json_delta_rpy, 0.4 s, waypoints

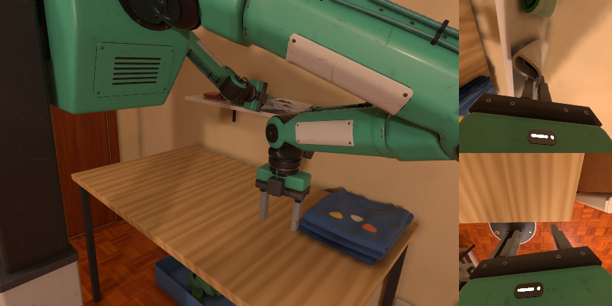R 314 -276 222, 1 -1 -100, 17 -99 1, 66. L 765 90 404, 95 -16 -28, 28 -5 96, 10. Base. Camera -223 -611 584, 69 65 -32, 69 -72 4

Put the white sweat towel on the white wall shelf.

{"right": {"position": {"x": 0.2, "y": -0.2, "z": -0.1}}, "left": {"position": {"x": -5.3, "y": 0.9, "z": -15.0}, "rotation": {"roll": -0.4, "pitch": -4.1, "yaw": -1.1}, "grip": 0.06}}
